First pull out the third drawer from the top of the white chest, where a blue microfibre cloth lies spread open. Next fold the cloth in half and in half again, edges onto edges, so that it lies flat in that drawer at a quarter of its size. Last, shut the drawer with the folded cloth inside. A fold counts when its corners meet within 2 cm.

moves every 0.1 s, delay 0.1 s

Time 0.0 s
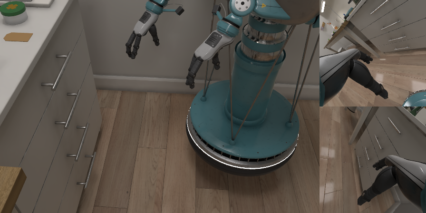C545 R486669497500600500425500434096t515488623i521606624m504606625e542582561 L533650438500600500575500566096t515512623i521394624m504394625e623596438

hold
R500502500 L500502500
R500506500e500505499 L500506500e500505500
R500511500e501510499 L500511500e500511499
R500516500e501515498 L501516500e500516499
R501520500e500517497 L501521500e500519499
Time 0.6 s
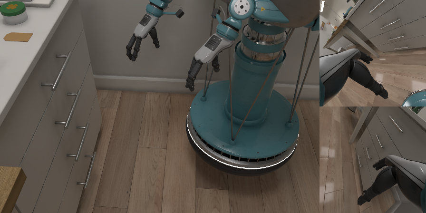C545 R486674497500600500425500434096t515488623i521606624m504606625e542586560 L533655438500600500575500566096t515512623i521394624m504394625e623600437

R501525501e499520496 L500526501e499520499
R500528501501500499500e498521495 L500528501501500499500e497521496
R500525500e498520495 L500524500e497521493
R500522500500500500500e499518497 L500521500500500500500e497521490
R501519500e500516498 L500519500e498521490
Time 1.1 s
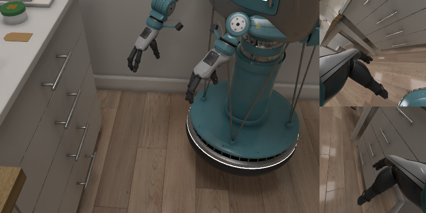C545 R486687498501600501425501434096t515488623i521606624m504606625e542596558 L533668439501600501575499566096t515512623i521394624m504394625e622611435

R501520500e500517498 L500521500e498521492
R500521500e499518497 L500522500e498521494
R500523500e499518496 L500522500e497521493
R500521500e499517497 L500520500e497521492
R500521500e499517497 L500521500e497521491
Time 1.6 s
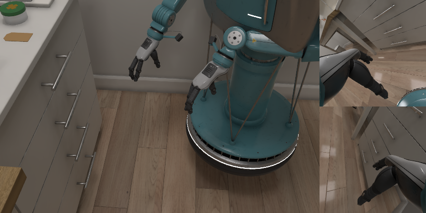C545 R486698498501600501425501434096t515488623i521606624m504606625e541605556 L534679439501600500575499566096t515512623i521394624m504394625e621622430

R500520500e499517497 L500520500e497521492
R499520500e499517497 L500520500e498520494
R500520501e499516497 L500520500e497520494
R500520500e498516497 L500521500e496521492
R500521500e498517496 L500521500e495522489
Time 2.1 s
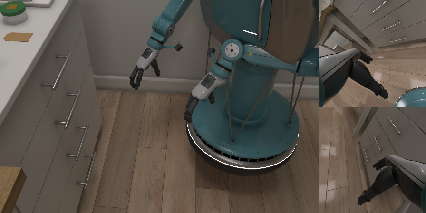C545 R486709498501600501425501434096t515488623i521606624m504606625e541614555 L533690439501600501575499566096t515512623i521394624m504394625e620633427

R500521500e498517496 L500521499e496522490
R500522500e498517496 L500522499e497521493
R500521499e498517496 L499521500e498520497
R499519499e499516496 L499519500e498520497
R499515499e500514497 L499514500e497521492
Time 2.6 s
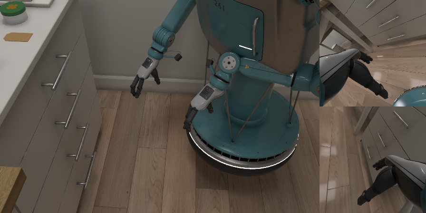C545 R486720498501600501425501434096t515488623i521606624m504606625e540623553 L533701438501600501575499566096t515512623i521394624m504394625e618644423

R499510500e500509498 L500510500e495517488
R499504500499500501500 L500505499e496509490
hold
R500501500500500500500 L500501500500500500500
hold
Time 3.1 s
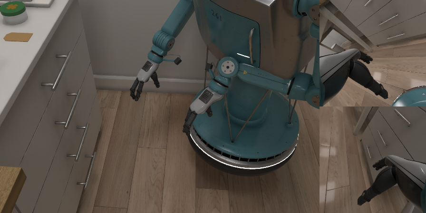C545 R486722497500600500425500434096t515488623i521606624m504606625e540625552 L533704438500600500575499566096t515512623i521394624m504394625e617648419

hold
hold
Re496499503
Re491498506
Re488497508
Re487497508
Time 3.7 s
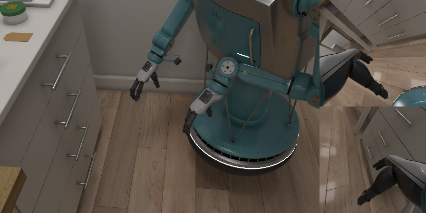C545 R486722497500600500425500434096t515488623i521606624m504606625e538625553 L533704438500600500575499566096t515512623i521394624m504394625e617648420

Re487497508
Re486497508
Re485497508
Re483497508
Re482497507
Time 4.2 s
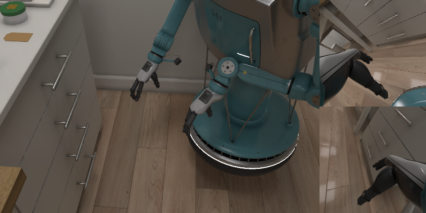C545 R486722497500600500425500434096t515488623i521606624m504606625e529623558 L533704438500600500575499566096t515512623i521394624m504394625e617648420

Re481497507
Re480496507
Re476497506
Re473496506
Re471496505
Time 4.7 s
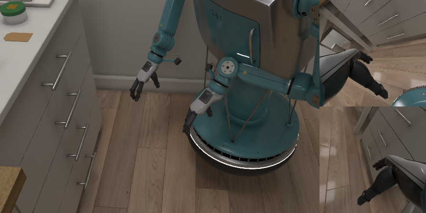C545 R486722497500600500425500434096t515488623i521606624m504606625e520622561 L533704438500600500575499566096t515512623i521394624m504394625e617648420

Re469496503
Re467496501
Re466497499
Re466497497
R500500499e467498495
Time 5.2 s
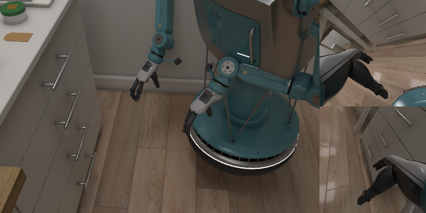C545 R486722497500600500425500434096t515488623i521606624m504606625e504620562 L533704438500600500575499566096t515512623i521394624m504394625e617648420

Re469498493
Re471498492
Re473498491
Re474499490
R499500499500501500500t500503501i500497501m500497500e478500490 L500499498500501500500t500497501i500503501m500503500
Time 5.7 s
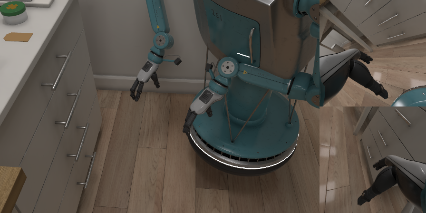C545 R486722497500600500425500434096t515488623i521606624m504606625e486619557 L533704438500600500575499566096t515512623i521394624m504394625e617648420

R494497490500503502500t500508501i500492501m500491500e489505491 L499496492500504500500t500492501i500508501m500509500
R489495481499506504500t500512501i500489501m500488500e499509493 L499493484500508500500t500489501i500511501m500512500
R487494476498508505500t500512500i500488500m500488500e504513492 L500491480500510500500t500488500i500512500m500512500
R486494475498509505500t500511500i500489500m500488500 L499490479500511500500t500489500i500511500m500512500
R486494474499509505500t500512500i500489500m500488500 L499491479500511500500t500488500i500511500m500512500
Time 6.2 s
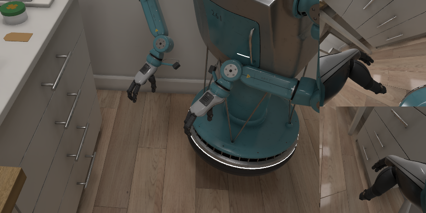C545 R482721491495600498420495441080t515499624i521594626m504595625e484622553 L533701433500600500581499558081t515501624i521406626m504405625e618649413

R486494475499508505500t500514500i500488500m500488500 L499491479500511500500t500486500i500512500m500512500
R485494475498508506500t500513500i500489500m500488500 L499491479500511500500t500487500i500511500m500512500
R486494475498509506500t500511500i500488500m500488500 L499490479500510500500t500489500i500512500m500512500
R485494475498509505500t500509500i500489500m500489500 L499491479500510500500t500491500i500505500m500505500
R486494475498508505500t500507500i500495500m500495500e504516482 L499491479500511500500t500498500i500505500m500505500
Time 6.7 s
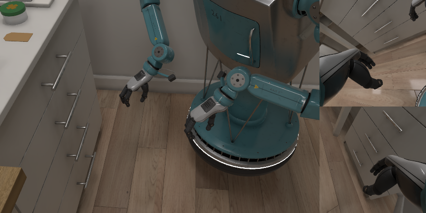C545 R473717476484599497412484456042t515518624i521575626m504575625e488632546 L533696421500600500592499539042t515482624i521425626m504425625e621646395

R485494475499508506500t500502500i500496500m500496500 L499491479500511500500t500498500i500503500m500503500
R486494475499509506500t500503500 L499490479500510500500m500501500
R486494475498509505500t500503499i500495499m500498499 L499490479500510500500t500491498i500507498m500503499e499488467
R486494474498508505500t500502500i500499500m500499500 L499491479500511500500t500499500i500502500m500501500e499486466
R485494474498508505500 L499491479500511500500t500494499i500505499m500503499e499484468
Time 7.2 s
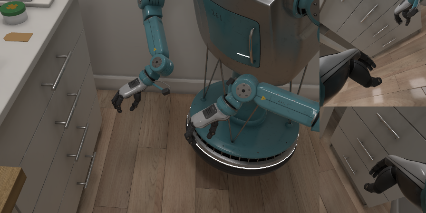C545 R466714463475597497408476469031t515524624i521569625m504570625e491639537 L532691411500600500597500522034t515478624i521430625m504428625e621642382

R485494475498509506500 L499490480500510500500t500502501i500497501m500500501e500483471
R486494475499509506500i500501500 L499490480500510500500e500482472
R486494475499508505500 L499491479500511500500e500481472
R486494474498508505500 L499491479500511500500e499479473
R486494474498508505500 L499491479500510500500e499478475
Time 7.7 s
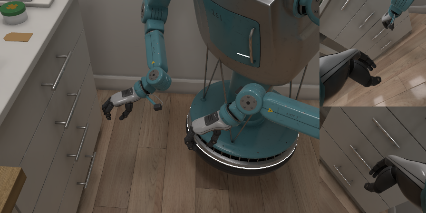C545 R458711450466594499407466485030t515524624i521569625m504569625e494647523 L532686400500600499600500502032t515476624i521430625m504429626e621633366

R486494475498509506500 L499491479500510500500e499478477
R485494475499509506500 L499491479501511500500
R484495475498509506500 L500491478501511500500
R483498477498508505500 L500490477500512500500
R479503483499506503500e490498472 L499489476500512500500
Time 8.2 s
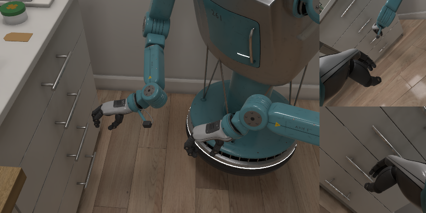C545 R449708435455589502411455502030t515524624i521569625m504569625e496651501 L532681387500600500598500481033t515477625i521429625m504429626e621618352

R476508490499503502500e485496479 L498489476500512500500
R475513497 L499490477500512500500
R477516500500500500500 L499490478500511500500
R479519502 L499491480500510499500
R483519502 L499492482500509499500
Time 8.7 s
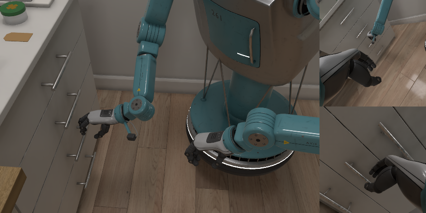C545 R437714432453588504412453506030t515524624i521569625m504569625e491649492 L532675375500600499592500460033t515477625i521429625m504429626e620608345

R488516501 L500493486500507500500
R492512500 L500495489500506500500
R496507501
hold
R500500500
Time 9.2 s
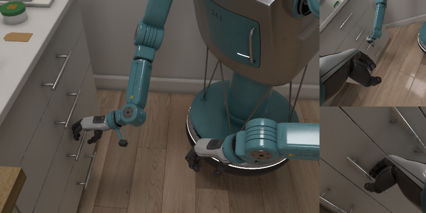C545 R432720432453588504412453506030t515524624i521569625m504569625e490648488 L531672369500600499587500451033t515477625i521429625m504429626e619605344

R500500500t500504500i500497500m500496500 L500500500
Rt500505500i500495500m500495500
Rt500505500i500495500m500495500
Rt500505500i500495500m500495500
Rt500504500i500495500m500495500
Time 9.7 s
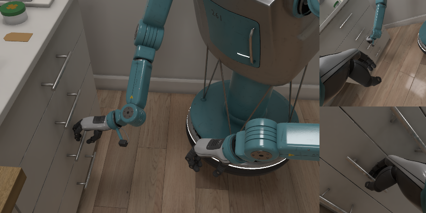C545 R432720432453588504412453506019t515530624i521564625m504564625e490648488 L531672369500600499587500451033t515477625i521429625m504429626e619605344

Rt500504500i500495500m500495500
Rt500505500i500494500m500495500
Rt500505500i500498500m500500499
Rt500505500i500500499
Rt500505500m500501499
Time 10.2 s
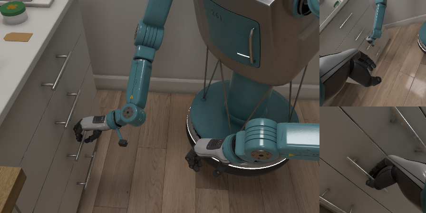C545 R432720432453588504412453506009t516536625i521560626m504561625e490648488 L531672369500600499587500451033t515477625i521429625m504429626e619605344

Rt500505500
Rt500505500
Rt500506498i500496499m500498499
Rt501515494i499489497m500494498
Rt503524488i499483493m500491496
Rt503525488i499483493m500491496
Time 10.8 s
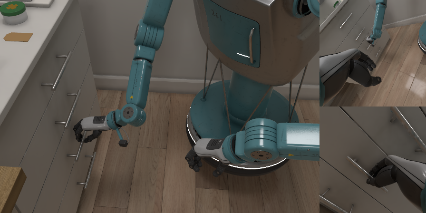C545 R432721432453588504412453506005t516541624i521560625m504561625e490648488 L531672369500600499587500451033t515477625i521429625m504429626e619605344

Rt503525488i499483493m501491496
hold
Rt502524489
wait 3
Re491497500
Re484494499
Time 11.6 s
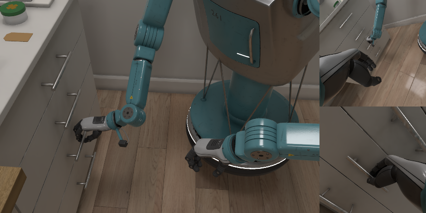C545 R432721432453588504412453506003t516541624i521558625m505559624e490648487 L531672369500600499587500451033t515477625i521429625m504429626e619605344

R500498499e482493498
Re483493497
Re483492496
Re484491495
Re485490493
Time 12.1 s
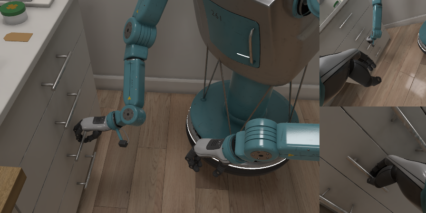C545 R432721432453588504412453506002t515542624i521558625m505559624e482645486 L531672369500600499587500451033t515477625i521429625m504429626e619605344

Re485490493
R504498499 L498501501
R510498499500500499500 L495501503501501500500
R518498498 L492502504500502500500
R524498497500499498500e502501503 L490502505500503501500
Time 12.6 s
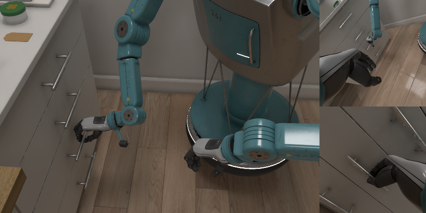C545 R433721432453588504412453506003t515542624i521559625m505560625e477642483 L530673370500600500587500451033t515477625i521429625m504429626e618606344

R531498496500498497500e503502503 L488502507500503501500
R535497496e505503504 L486503507500504500500
R536497496500499498500 L484504508500504500500
R537497495500499497500t503524488m500492497 L482504510500505500500
R542498495499498496500 L480504511500505500500
